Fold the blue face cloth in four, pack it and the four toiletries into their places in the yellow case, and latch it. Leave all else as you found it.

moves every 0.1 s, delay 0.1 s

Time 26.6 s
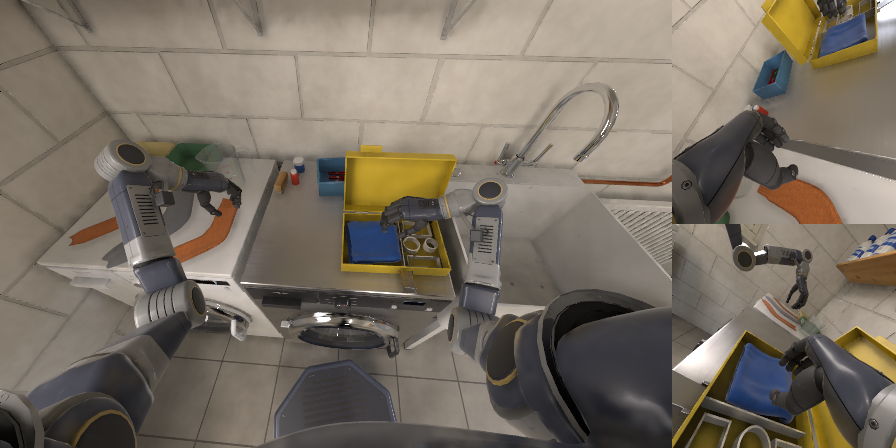C553 R538628340462592505409462516038t515520624i520573625m504573625r487572621l473574609e569627273 L420619353502600504423504437036t515479624i521428625m504428625r488427622l472425609e419612282 E491552

R485496497497514491500t500501500 L492502476500482499500
R484496497497514492500 L493502476501483500500
R484496497497514492500 L493502476501483500500
R485496497497514491500 L493502477500482499500
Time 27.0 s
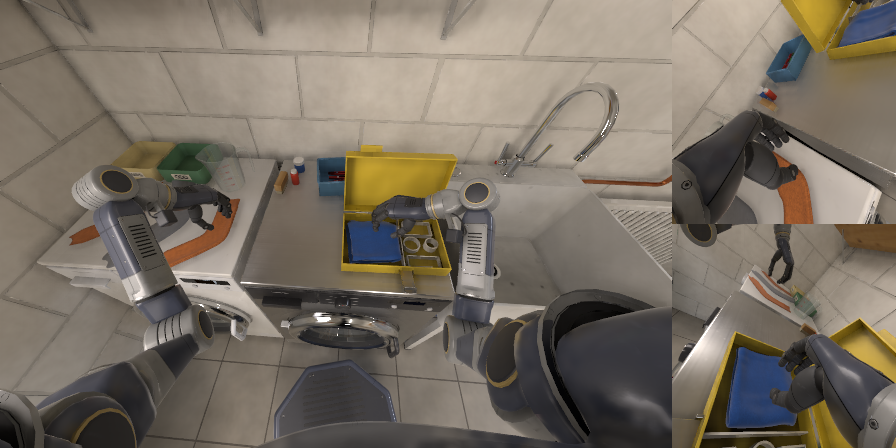C553 R531627340476597506411475537036t515521624i521572625m504573625r488572621l473574609e566629270 L417620343501600506443506418036t515479624i521428625m504428625r488427622l472425609e422621272 E491552

R485496497497514492500 L493502477500482499500
R486497497498513492500 L493502476501483499500
R488497497498510493500 L493502476501483499500
R491497498499507495500 L492502476500483499500
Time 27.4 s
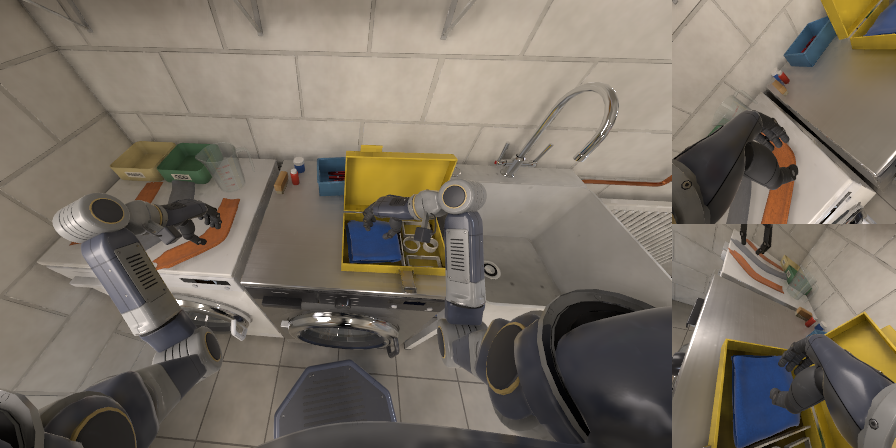C553 R526625339490599506418488555036t515521624i521572625m504572625r488572621l473574609e563630270 L414621334501600508467508406036t515479624i521428625m504428625r488427622l472425609e427627263 E491552

R496498499500504498500 L493502478500484500500
L494502480501485500500
L496501484501488499500
R501500499500500500500 L497501487500491499500
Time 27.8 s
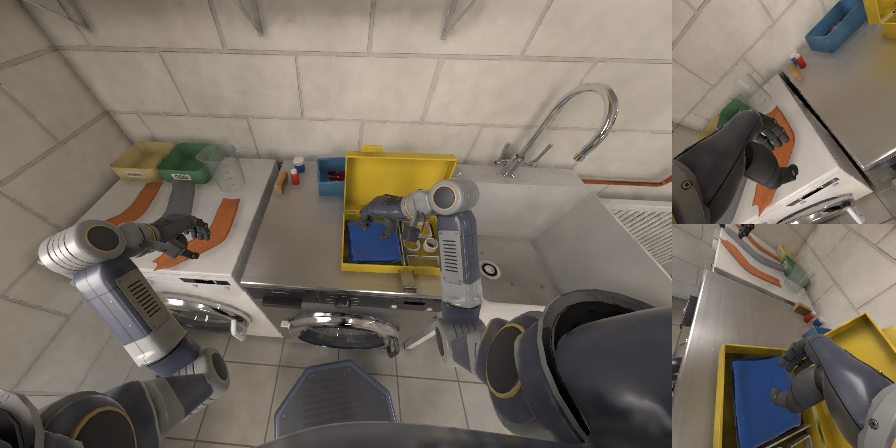C553 R524625339493600505420491560036t515521624i521572625m504572625r488572621l473574609e562630271 L410622324501600509492509401036t515479624i521428625m504428625r488427622l472425609e432632253 E491552

L498501493500495500500
hold
R500499499 L500499499
hold
B500501501
